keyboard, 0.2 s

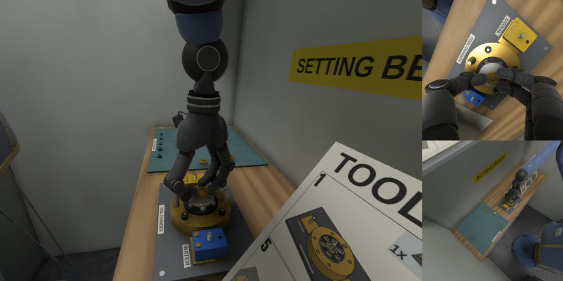R -10 254 342, 0 100 0, 73 0 69, 17, tips 0 -22 158, 15 16 161, -15 18 161. Camera 328, 2 37 93, 100 -5 0

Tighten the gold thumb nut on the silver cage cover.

> e17 z2 thumb 0 -4 1 index 0 4 2 middle 0 5 2
